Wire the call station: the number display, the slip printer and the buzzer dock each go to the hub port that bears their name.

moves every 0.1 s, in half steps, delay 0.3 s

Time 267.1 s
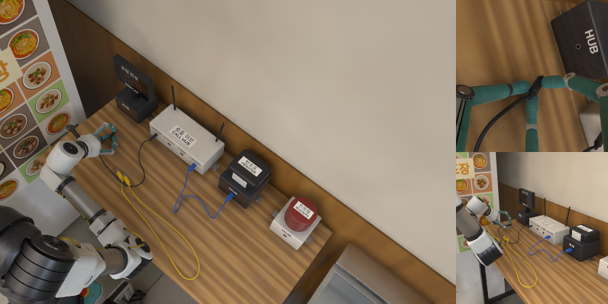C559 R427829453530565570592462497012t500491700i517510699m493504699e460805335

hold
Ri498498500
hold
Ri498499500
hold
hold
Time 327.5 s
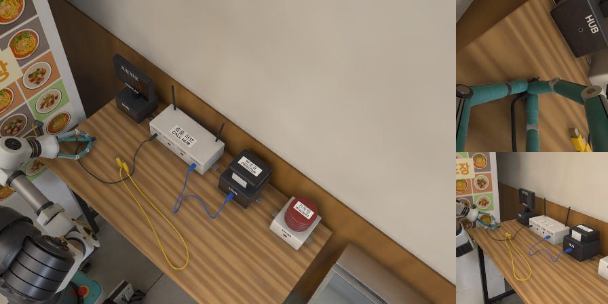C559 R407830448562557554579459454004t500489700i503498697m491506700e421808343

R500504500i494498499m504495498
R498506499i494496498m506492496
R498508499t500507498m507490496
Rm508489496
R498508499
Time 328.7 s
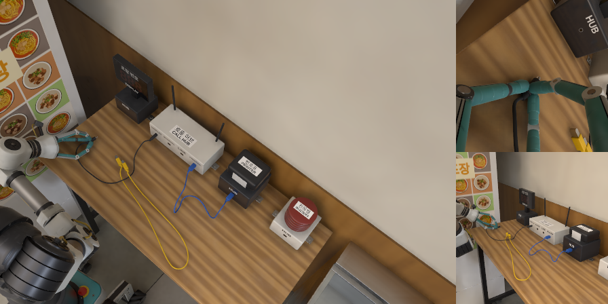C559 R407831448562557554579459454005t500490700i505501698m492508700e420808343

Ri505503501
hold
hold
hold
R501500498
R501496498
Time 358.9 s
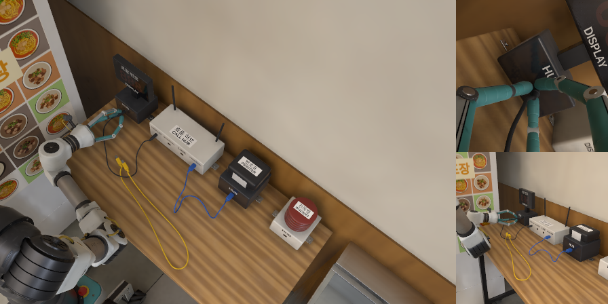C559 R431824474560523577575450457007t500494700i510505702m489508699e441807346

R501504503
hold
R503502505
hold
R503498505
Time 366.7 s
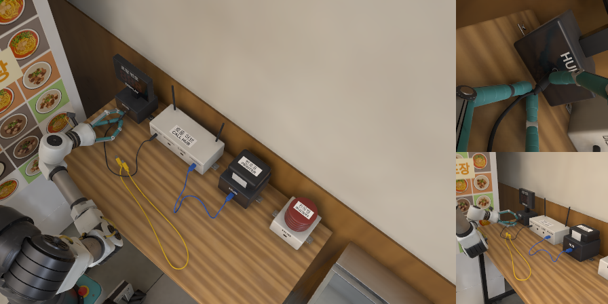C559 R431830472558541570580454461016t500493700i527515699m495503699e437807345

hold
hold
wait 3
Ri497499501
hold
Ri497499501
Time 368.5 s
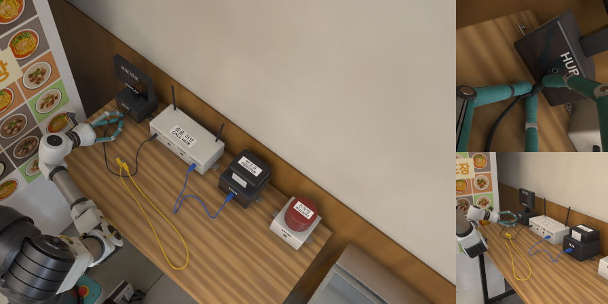C559 R431830472558541570580454461011t500493700i518510702m493503700e437807345

Rm506501498
Rt500503499m506501498
hold
hold
hold
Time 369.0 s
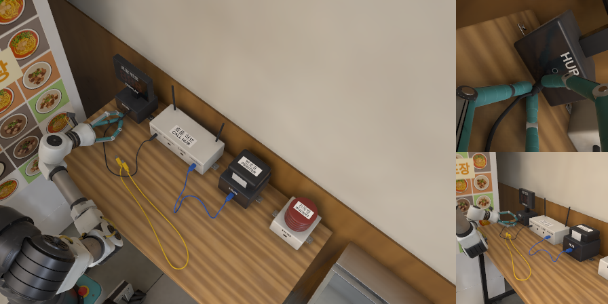C559 R431830472558541570580454461009t500494700i518510702m495504699e437807345

hold
hold
Rt500499500m499498500
R500500500t500498500m499497501
R498500499t500498500m499497501
Rm502498500
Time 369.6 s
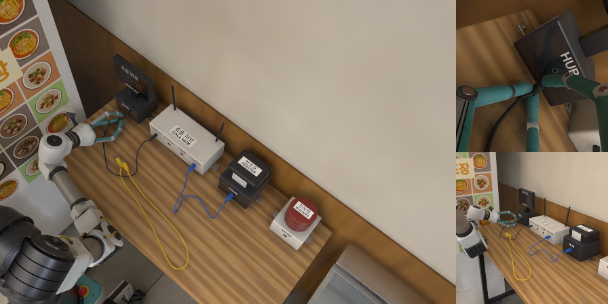C559 R431830471558541570580454461009t500494699i518510702m495504699e437807345

Rt500502499m504500499
Rt500504499m506503498
hold
R498500499
hold
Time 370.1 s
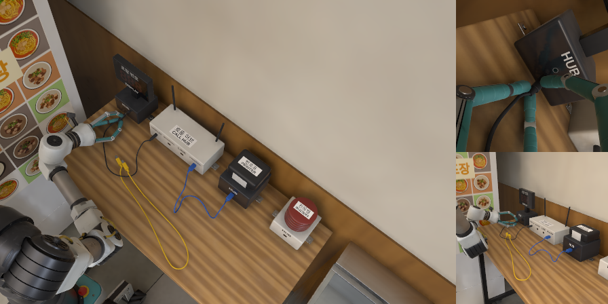C559 R431830471558541570580454461010t500492699i517509701m493501700e437807345

R498498499
Rt500500501m500499500
Rm501499500
Rm501498499
Rt500501499m503499499
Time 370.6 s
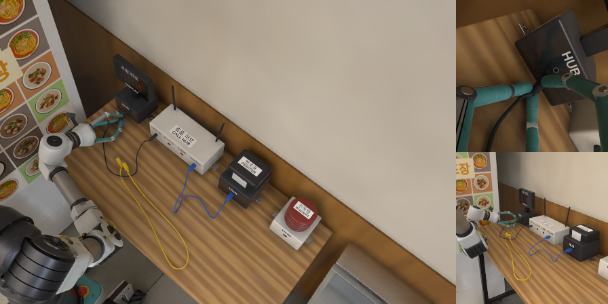C559 R431830471558541570580454461010t500494700i518510701m494504700e437807345

Rm505499498
Rt500502498m506500498
R497498497m506500498
hold
R496498494
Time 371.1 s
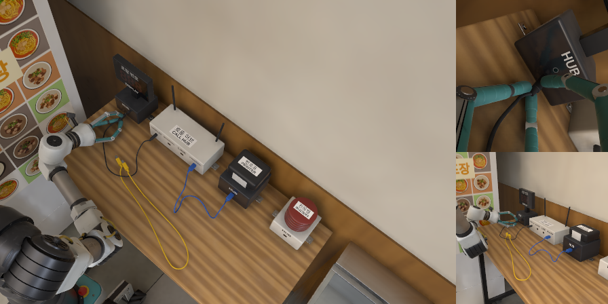C559 R431830471558541570580454461009t500493700i517509701m494503699e437807345

hold
R495498496t500500501m499500500
R495498496t500499502m497500501
Rt500500502m496500502
R495496496i498499499
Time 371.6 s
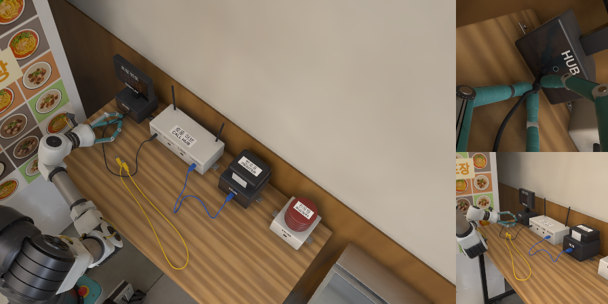C559 R431830471558541570580454461007t500494699i517509701m496503699e437807345

Rt500501500i498499500m501500500
R496498499t500500499
hold
Rm503500499
hold
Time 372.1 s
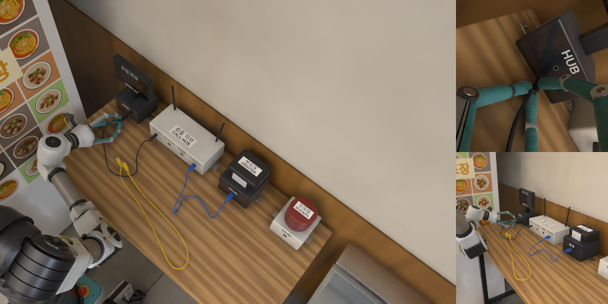C559 R430830470558541570580454461007t500494701i514508700m492503700e437808344

Rm501500500
Rm500499500
hold
Ri490494497m503498498
hold
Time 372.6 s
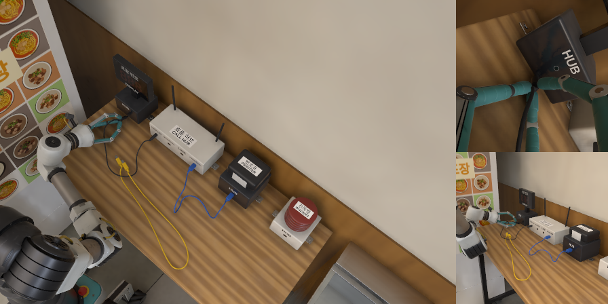C559 R430830470558541570580454461006t500493700i513507701m494504700e437808344

Ri490495496m504498497
Rt500502499i490495496m506499497
Rt500503498i490496496m509499496
Rt500505497i490496496m512499496
Rt500506497i489496496m512500496
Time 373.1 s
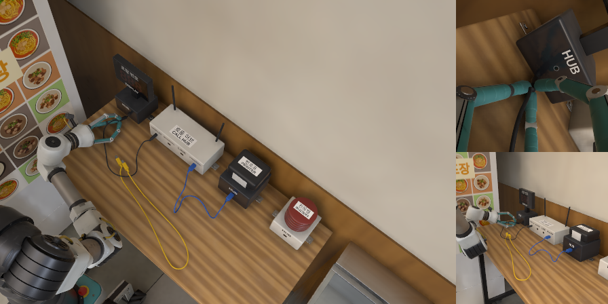C559 R430830470558541570580454461003t500492700i509505699m494502699e437808344

Rt500506498m512501496
hold
hold
R497494497503500499500t500499502m503497500
R496488494503500497500m505495499
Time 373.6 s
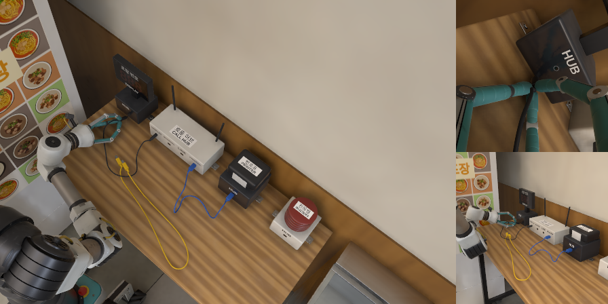C559 R430830470558541570580454461002t500494698i509506699m495503698e437808344

R492482491508498494500t500499502m507494498
R492478491512498489500t500502500m511496496
R492474493517498487500t500505498m512500496
R493474496517498487500t500506497i491496496m513502496
R494476498515496488500
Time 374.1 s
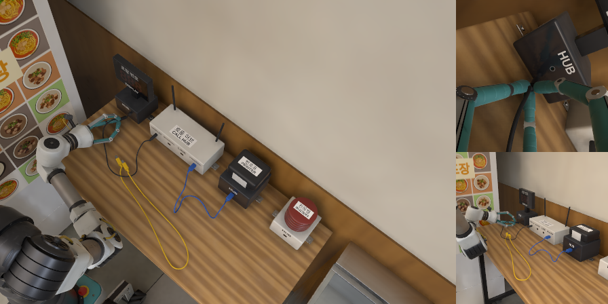C559 R430828470558538572579453460003t500491702i506505699m493499699e437808344

R496480501512498489500
hold
hold
hold
hold
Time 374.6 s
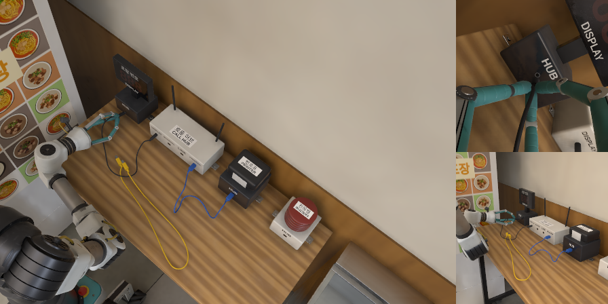C559 R429823469560525576576451457002t500493700i507507699m495502699e439808343

R497498503
R498498506
R500496506e508494509
R500496506
R501498504
R501498504
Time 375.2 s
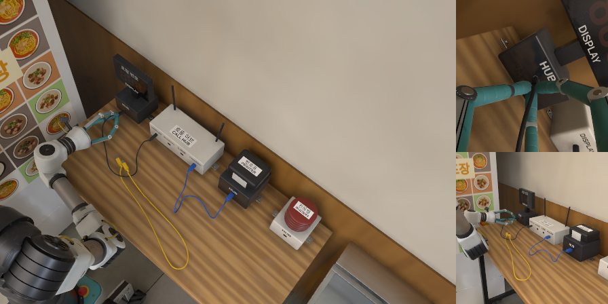C559 R429822470560524576575451456002t500493700i507507699m495502699e439808343

hold
hold
hold
R500502500
R500504500
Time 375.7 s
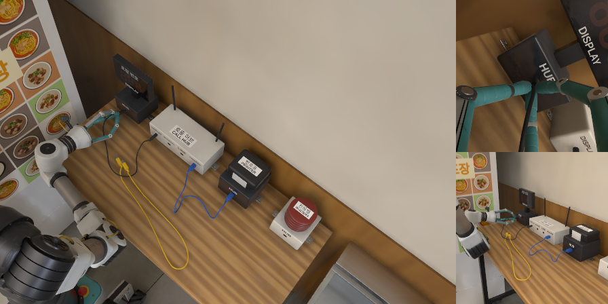C559 R429822471560524576575451456002t500493700i507507699m495502699e440807345

R500506500
R500506500
R502506501
R502506501t500501500m502500499
R502506501t500501499m503500497
R502506501t500502499m504501498
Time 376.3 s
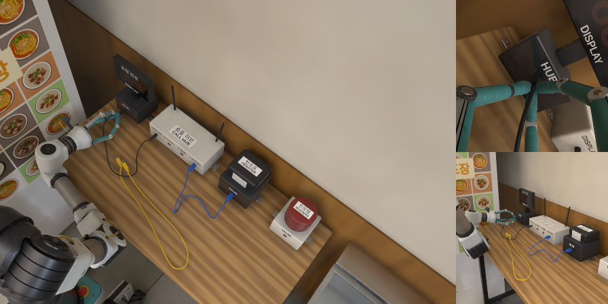C559 R430823471560524576575451456002t500493700i507507699m495502699e440807344

Rt500504498m508502497
Rt500506498m512502497
Rt500508497m514501496
Rt500509497i493496497
hold
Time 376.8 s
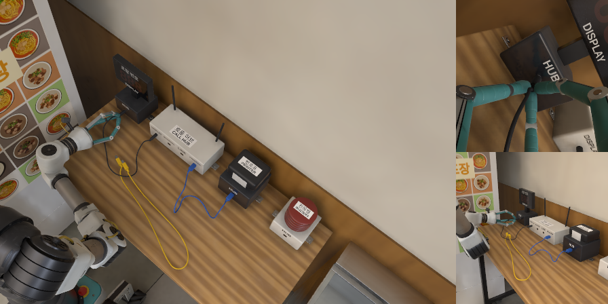C559 R430824471560524576575451456003t500492700i507506698m494503698e440807344

hold
R501500503t500501500m497493500
Rm498492500
R503498503t500503500m498492500
R504498501503500499500t500507498m499491499
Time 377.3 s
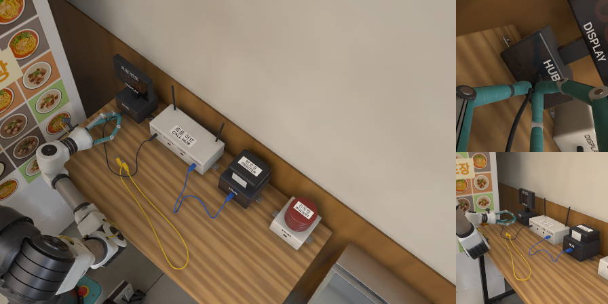C559 R430824471560524576575451456004t500493700i508507698m499508698e440807344

R504496501t500511496i494497498m501489498
R505498504t500512496m504489497
R504498506t500512496i494497498m506489496
R504498508500500500500i494496498m507489496
hold
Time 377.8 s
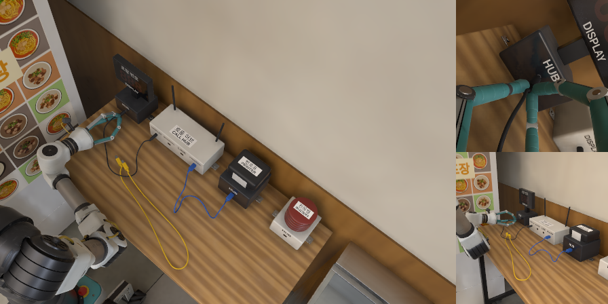C559 R431824471560523577575451456003t500490701i504505697m494503699e441807344

R504498506
hold
hold
R505496504
R508494503
R508494501
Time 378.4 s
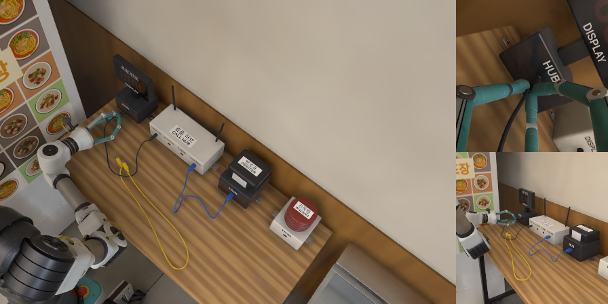C559 R431824471560523577575451456003t500490701i504505697m494503699e441807344

hold
R508496503
hold
R507498504501500498500
R508500507
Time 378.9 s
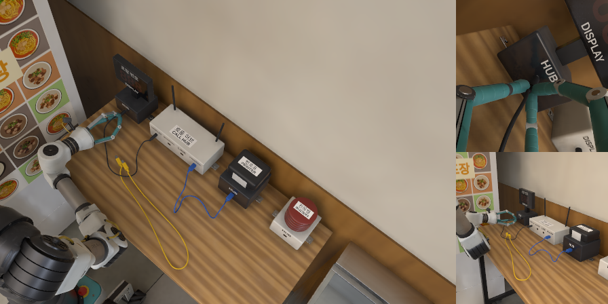C559 R431824471560523577575451456002t500490701i504505697m494503699e441807344

hold
hold
hold
hold
R508496507
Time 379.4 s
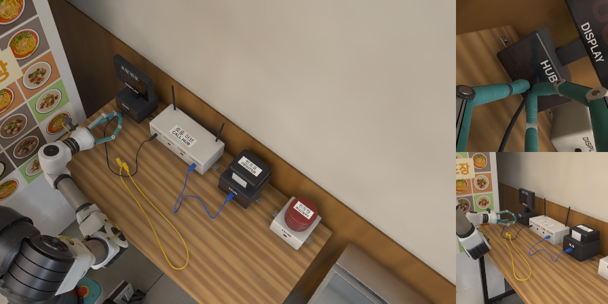C559 R431824471560523577575451456003t500490701i504505697m493503699e442807344

R510496508
R512498508
R511498510
R511498510
R509498511
R508498509
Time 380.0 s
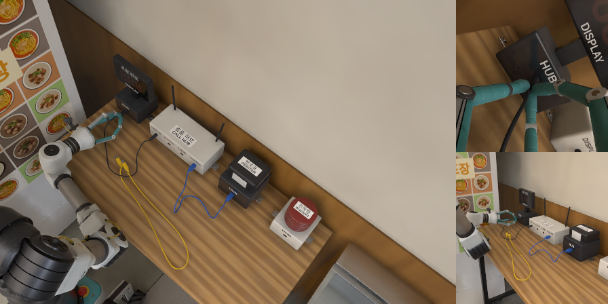C559 R432823472560523577575451456003t500490701i504505697m493502699e442807344

R508498509
hold
hold
R505498504
R502498501
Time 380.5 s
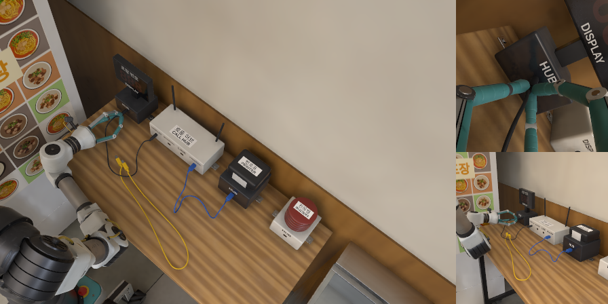C559 R432823472560523577575451456003t500490701i504505697m493502699e442807344

R501498498
R497496495
R498496493499502502500
R496498492t500506498
Rt500509497
R496498494500500500500t500512496
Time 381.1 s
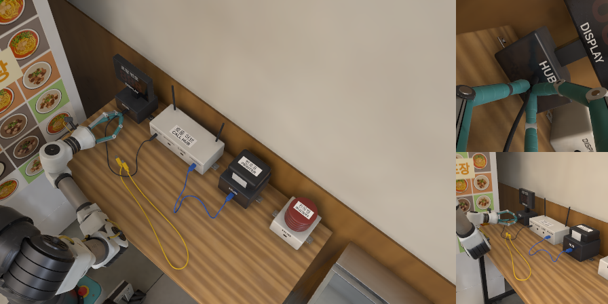C559 R432823472560523577575451456003t500490701i504505697m493502699e442807344

Rm507491496
hold
hold
Rt500497498i511503503m494506500
Rt500490498i519506504m488510500
Rt500483498i525510503m482514500
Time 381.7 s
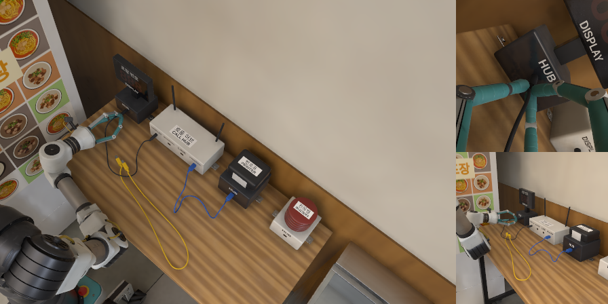C559 R432823471560523577575451456002t500489701i502504697m493502699e441807343

Rt500487500i512506501m489507501
Rt500496500i502502499m496501500
Rt500502501m501498500
Ri497499500
hold
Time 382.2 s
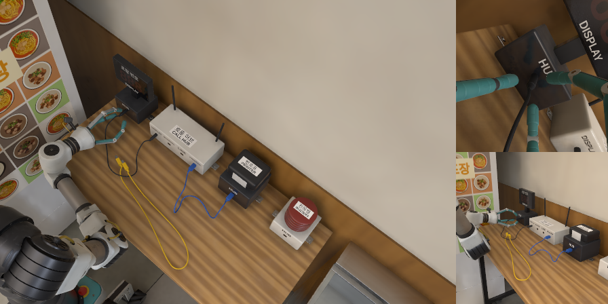C559 R432823471560523577575451456040t500474699i524513700m477514700e441807343

Ri499500500
R495496496
R489488488
R479476474e501504492
R467460459e501506485
R457440445498496499500
R462436445492490499500
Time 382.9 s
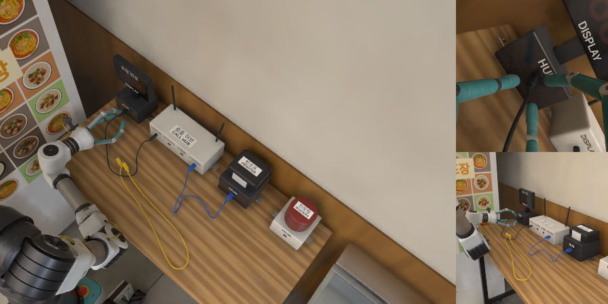C559 R431822470560523577575451456036t500476700i521512699m478512699e441808343

R472448457484478499500
R484466471477468501500
R494478481473464499500e563496477
R494482485472460501500
R494484485470460501500
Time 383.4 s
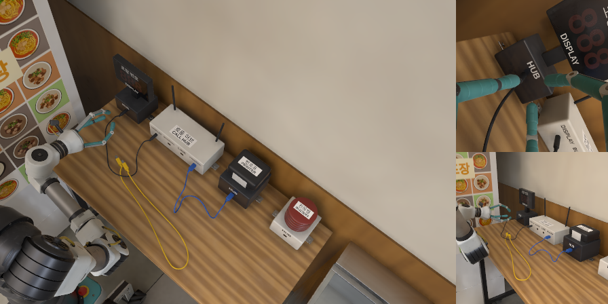C559 R424812460552530580579448468036t500476700i521512699m478512699e445809337

R492486485470460501500
R491490484470460501500e562478498
R491494484470460501500e564474503
R491496484470460501500e565470507
R491496484470458501500
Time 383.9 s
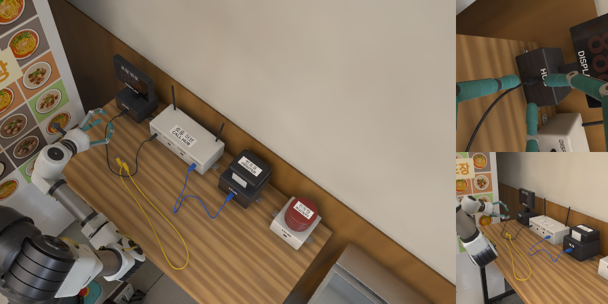C559 R422811458530545584584446499036t500476700i521512699m478512699e455808334

R490498486470458501500
R491498489470460501500
R489498488468460502500
R491500490468460502500
R491500490468458502500e554450535
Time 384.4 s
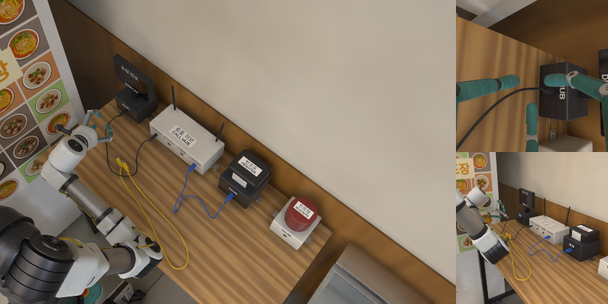C559 R418812454504564577578450538036t500476700i521512699m478512699e470800336

R492502491470458502500e551448536
R492502491470460501500e547446537
R491504490470460501500
R487506487470462501500
R487506487474468502500
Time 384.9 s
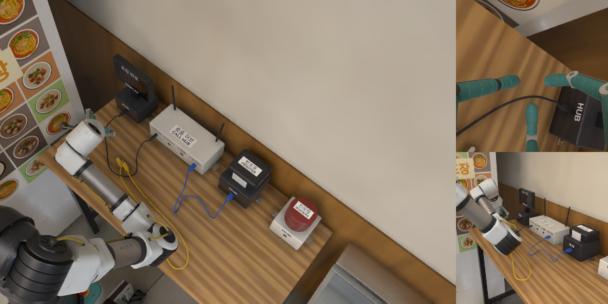C559 R416814451484579559563462568036t500476700i521512699m478512699e480791343

hold
hold
hold
R496498499500498500500
hold
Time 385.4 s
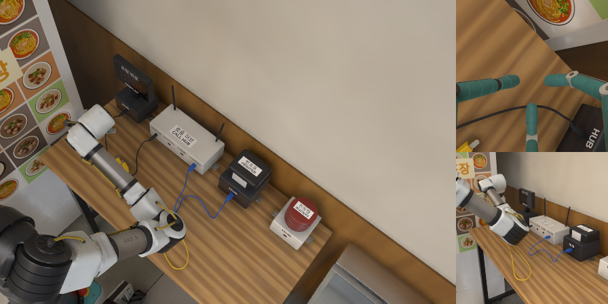C559 R413815448473587542549474583036t500476700i521512699m478512699e483785349

R498498499
B500499500
B498492500
B495479500
B491463500
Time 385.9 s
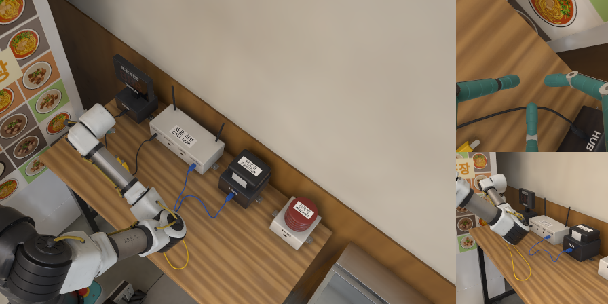C559 R413815448473587542548474584036t500476700i521512699m478512699e484784349

B489451501
B487444501
B487444500
B487448500
B489456500
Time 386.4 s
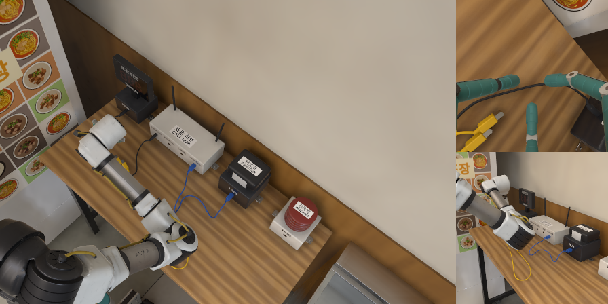C559 R425815437473587542548474584036t500476700i521512699m478512699e495784338

B492468500
B496483500
hold
hold
hold
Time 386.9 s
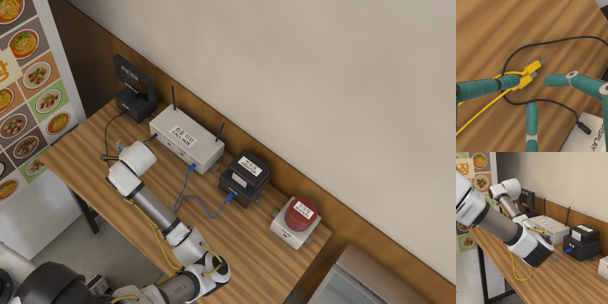C559 R445815419472586542548474584036t500476700i521512699m478512699e514784321

hold
hold
hold
hold
hold
